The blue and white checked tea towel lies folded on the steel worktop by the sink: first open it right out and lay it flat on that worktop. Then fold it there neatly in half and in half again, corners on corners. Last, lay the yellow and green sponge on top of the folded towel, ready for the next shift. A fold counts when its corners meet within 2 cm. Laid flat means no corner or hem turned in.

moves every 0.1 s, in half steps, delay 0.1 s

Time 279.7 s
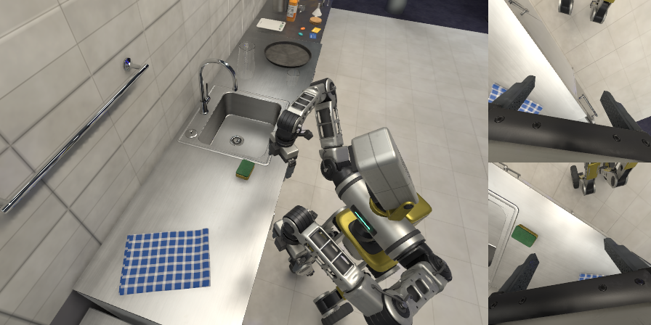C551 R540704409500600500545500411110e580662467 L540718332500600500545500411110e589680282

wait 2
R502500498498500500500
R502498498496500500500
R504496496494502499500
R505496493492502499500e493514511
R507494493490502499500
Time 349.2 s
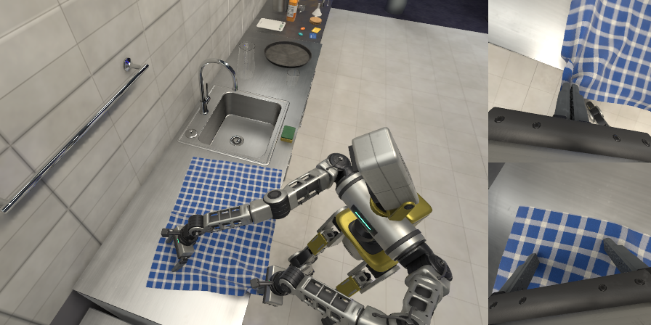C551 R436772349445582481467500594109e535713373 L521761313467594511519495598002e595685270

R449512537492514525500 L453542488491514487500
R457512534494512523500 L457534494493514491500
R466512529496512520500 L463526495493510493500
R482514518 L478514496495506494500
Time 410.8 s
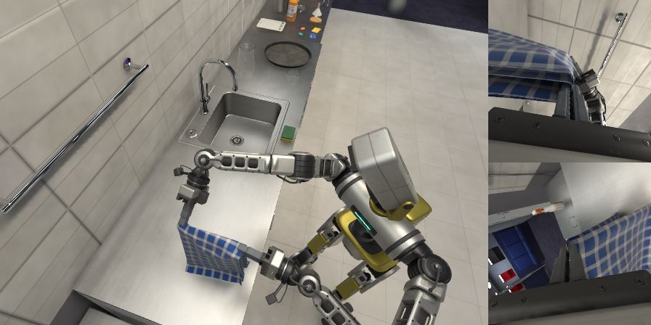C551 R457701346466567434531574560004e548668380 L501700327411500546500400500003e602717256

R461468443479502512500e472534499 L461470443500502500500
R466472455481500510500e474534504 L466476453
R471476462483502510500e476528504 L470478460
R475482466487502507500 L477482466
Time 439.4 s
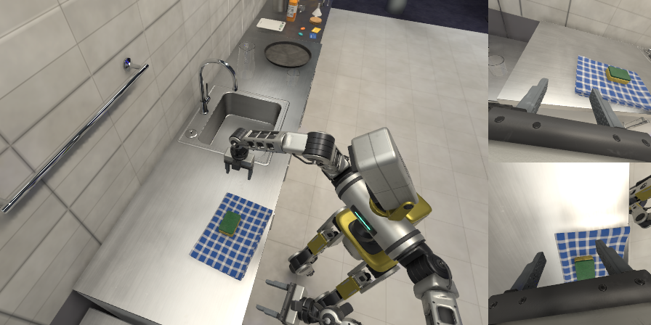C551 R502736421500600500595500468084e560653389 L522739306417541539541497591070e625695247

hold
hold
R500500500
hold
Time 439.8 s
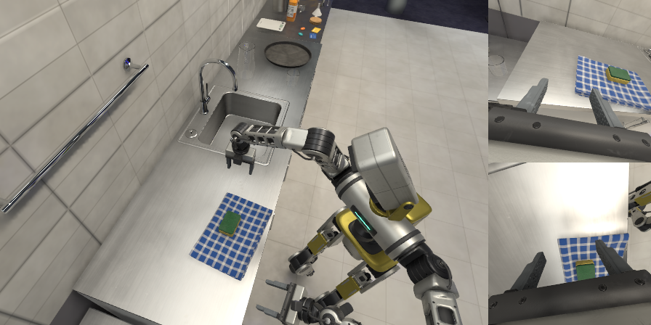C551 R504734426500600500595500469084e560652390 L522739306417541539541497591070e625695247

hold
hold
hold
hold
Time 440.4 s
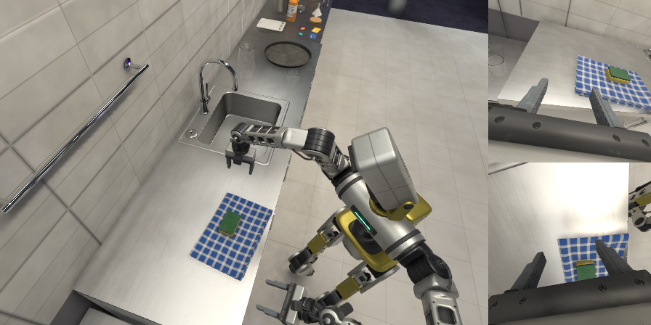C551 R504734426500600500595500469084e560652390 L522739306417541539541497591070e625695247

done
